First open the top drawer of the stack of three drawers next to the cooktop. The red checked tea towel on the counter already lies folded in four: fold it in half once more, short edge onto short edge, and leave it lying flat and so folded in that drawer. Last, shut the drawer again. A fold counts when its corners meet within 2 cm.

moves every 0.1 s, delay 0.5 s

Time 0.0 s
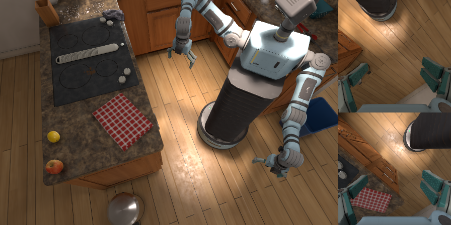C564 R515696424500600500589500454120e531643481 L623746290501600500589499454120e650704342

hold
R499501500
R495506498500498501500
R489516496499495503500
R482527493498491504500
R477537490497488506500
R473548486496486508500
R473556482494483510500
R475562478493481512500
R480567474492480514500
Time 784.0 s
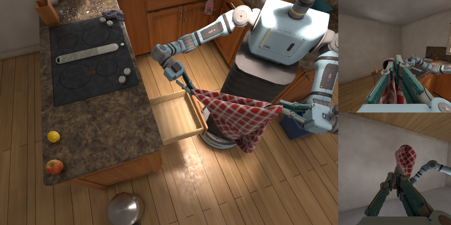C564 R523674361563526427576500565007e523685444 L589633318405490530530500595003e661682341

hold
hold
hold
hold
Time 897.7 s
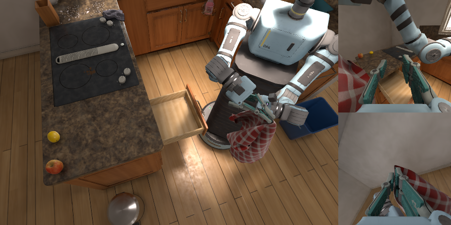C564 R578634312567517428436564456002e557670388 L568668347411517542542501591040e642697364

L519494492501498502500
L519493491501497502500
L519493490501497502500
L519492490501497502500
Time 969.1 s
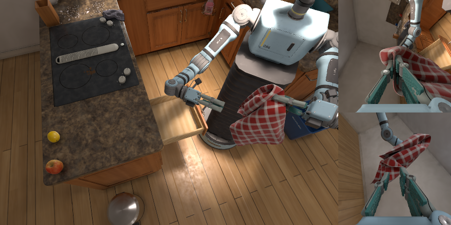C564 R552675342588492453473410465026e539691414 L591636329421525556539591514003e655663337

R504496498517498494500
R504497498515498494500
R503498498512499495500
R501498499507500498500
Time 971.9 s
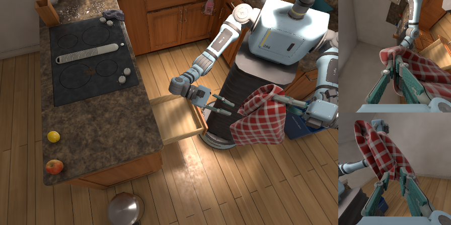C564 R559668337590508457458544420026e541685406 L591636329421525556539591514003e655663337

R504500498
R508499495
R509499494
R510499494
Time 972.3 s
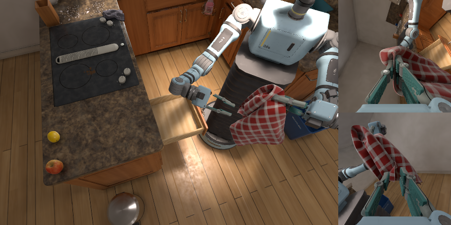C564 R559668336590509458459550423026e541684405 L592636329421525556539591514003e655663337

R508499496
R506500497
R506500497
R506500497
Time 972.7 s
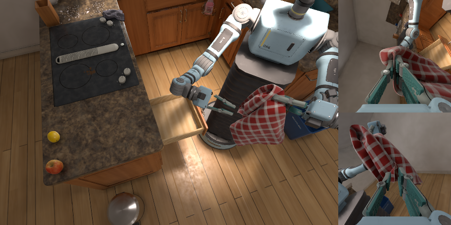C564 R561668335590509458460550423018e542684405 L591636329421525556539591514003e655663337

R506500498
R506500498
R506501497
R506501497
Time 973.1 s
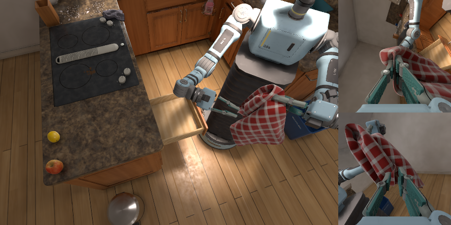C564 R564667333590509458460550423018e544685403 L592636329421525556539591514003e654663337

hold
hold
hold
hold
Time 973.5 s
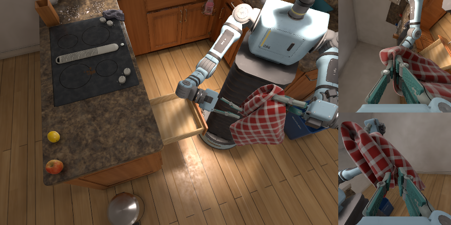C564 R567668332590509458460550423018e546685402 L591636329421525556539591514003e654663337

hold
hold
hold
hold
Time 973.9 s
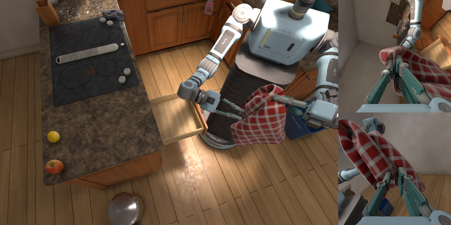C564 R568668331590509458460550423018e547686402 L592636329421525556539591514003e655663337

hold
hold
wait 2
R502500500
R504500499
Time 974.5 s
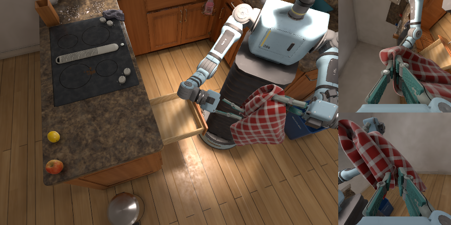C564 R568668331590509458459550423018e547686402 L592636329421525556539591514003e655663337

R505501499
R504501499
hold
hold
hold
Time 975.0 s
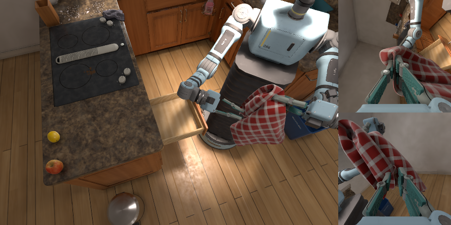C564 R569668331590509458459550423018e547686402 L591636329421525556539591514003e655663337

hold
hold
R500500500500500500482
hold
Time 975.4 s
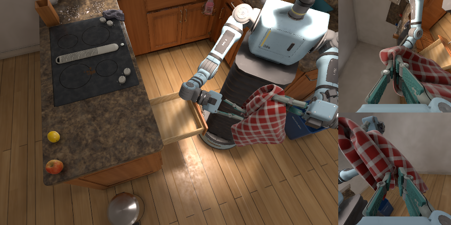C564 R570668330590509458459550423018e548687401 L592636329421525556539591514003e655663337

hold
hold
hold
hold
hold
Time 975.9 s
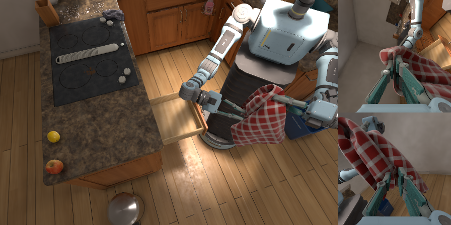C564 R570668330590509458460550423015e548686401 L591636329421525556539591514003e655663337

hold
hold
hold
hold
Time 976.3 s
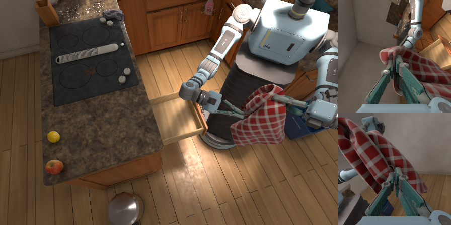C564 R570668330590509458459550423002e548686401 L591636329421525556539591514003e655663337

hold
R499501502502500495500
R497502503505501490500
R496504503507501486500
R495504503507501484500
R495505503507501483500
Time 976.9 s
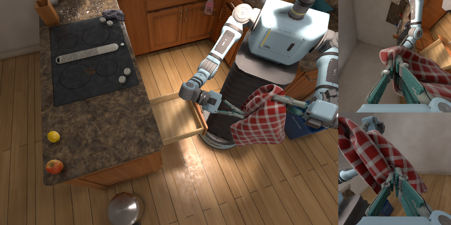C564 R570668330590509458459550423002e548686401 L591636329421525556539591514003e655663337

R495504503508501483500
R496504503508501483500
R496505503507501483500
R497505503506500483500
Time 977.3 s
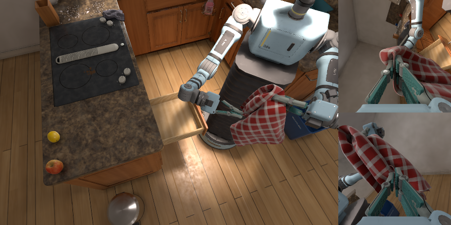C564 R569669331590500457466559427002e548689403 L592636329421525556539591514003e655663337

R497504503505498483500
R497504503504497483500
R497504503504497483500
R497504503503497482500
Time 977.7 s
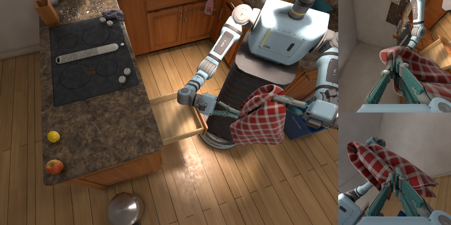C564 R566671332588483455481574435002e548694407 L591636329421525556539591514003e655663337

R497504503503497482500
R498504503503497482500
R498503503503497483500
R498503503503497484500
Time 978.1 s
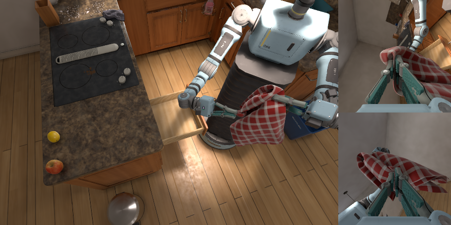C564 R565673333582465455502581441002e551698410 L591636329421525556539591514003e655663337

R498503502502498487500
R499502501501499493500
hold
hold
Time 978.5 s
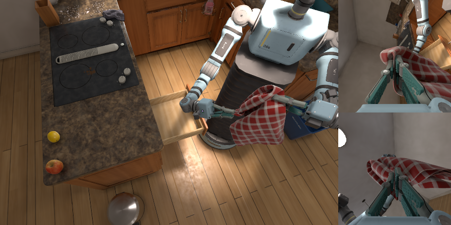C564 R563675334572447456526580446002e554701411 L591636329421525556539591514003e654663337

hold
hold
hold
hold
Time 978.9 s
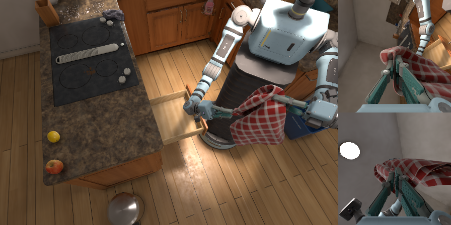C564 R562676335563436456542576450002e557704411 L592636329421525556539591514003e654663337

hold
hold
hold
hold
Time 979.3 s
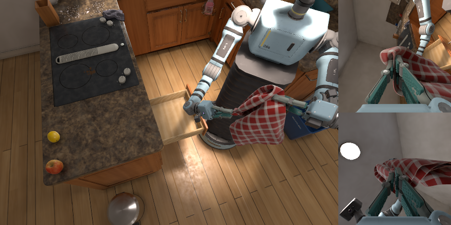C564 R562676335563436456542576450002e557704411 L591636329421525556539591514003e655663337

R499501500500500499500
R498503499500499498500
R497504498
R497504498500499499500
R498504498500499499500
R498504498
R497503498501500499500
R497503498501499499500
R499502499500499499500
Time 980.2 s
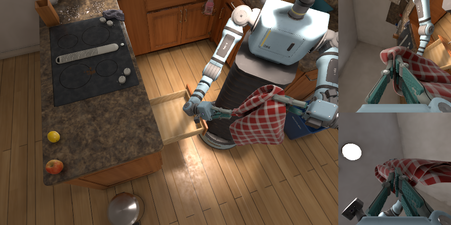C564 R561678335562435457544575450002e557702410 L592636329421525556539591514003e655663337

hold
hold
R500500500
hold
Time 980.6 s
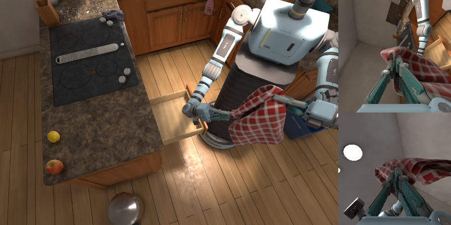C564 R560679334561434457545574450002e556700407 L591636329421525556539591514003e654663337

hold
hold
hold
hold
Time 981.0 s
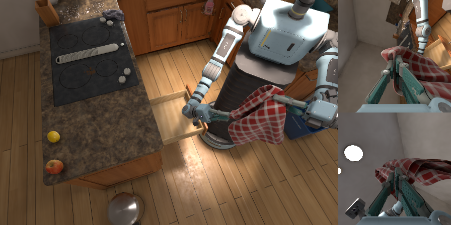C564 R560680333561433458546574451002e555698406 L591636329421525556539591514003e654663337

hold
hold
hold
hold
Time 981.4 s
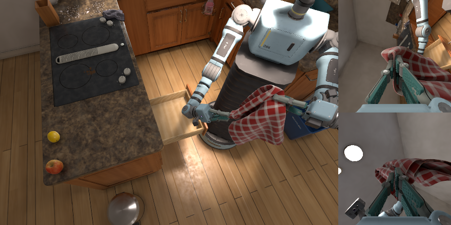C564 R560680333561433458546574451002e555698406 L591636329421525556539591514003e654663337

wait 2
R497497502497503503500 L500499499500499501500
R494494503495505506500 L500500498500498500500
R493492504493506507500 L500500497500497500500
R492492504492506507500 L500500497500497500500
R492492504492506508500 L500500496500497500500
R493493503493506508500 L501500496499497500500
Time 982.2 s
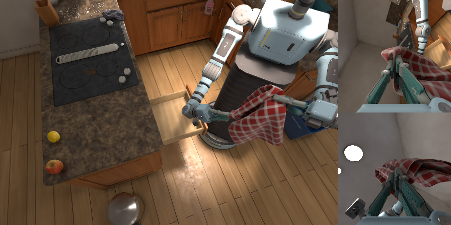C564 R560680333561433458546574451002e555698406 L591636329421525556539591514003e654663337

R494493504492507509500 L501500496499497500500
R494493504491507509500 L500500496500497500500
R494493505490508510500 L500499497500497501500
R494492506489509511500 L501499497500496500500
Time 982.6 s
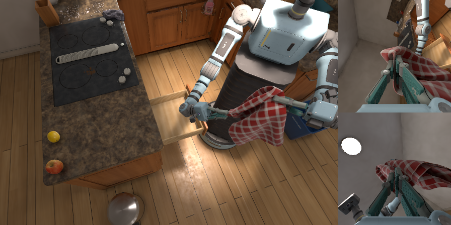C564 R557677335564436459534573440002e552696406 L591636327419525553538591516003e655664337

R495492506488510511500 L501499497500496500500
R496492506488510511500 L500500496500497500500
R497493506488509511500 L500500497500498500500
R497493505488509511500 L500500497500497500500
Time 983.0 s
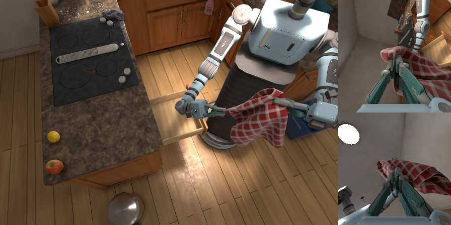C564 R554674336568439459519569430002e549694407 L591636325417525549538591517003e656665336

R496494505488510510500 L500500497500496500500
R496494504487510510500 L500500497499496500500
R497494504487510510500 L500499497499496500500
R498493504487509510500 L500499497500496500500
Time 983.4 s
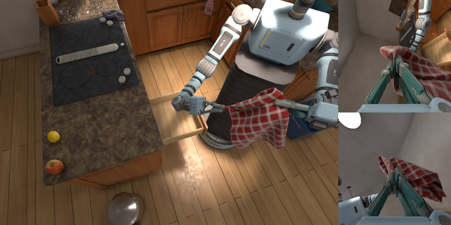C564 R552671339572445459497557418002e547695409 L591636324414525545537591519003e657666336

R498494503487509509500 L500499497500496500500
R498495503488509509500 L500499496500496499500
R498495503489508508500 L500500497500497499500
R498496503491507507500 L500500498499498500500
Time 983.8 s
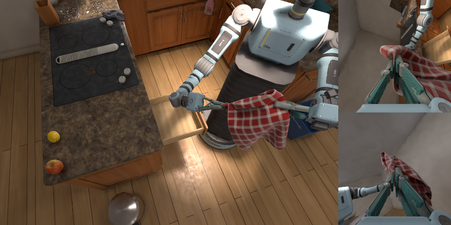C564 R550668340575449458477540411002e545695411 L591636322412526540536591521003e658667336

R499497502495504504500
hold
R500500500 L501499500
hold
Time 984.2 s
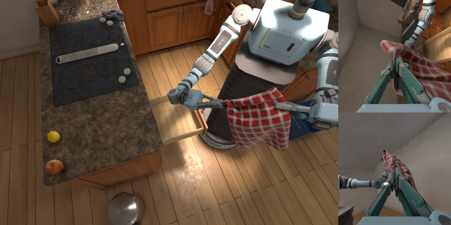C564 R549666342576452457460519410002e543695413 L591636321410526535535591523003e658668336

hold
hold
hold
hold
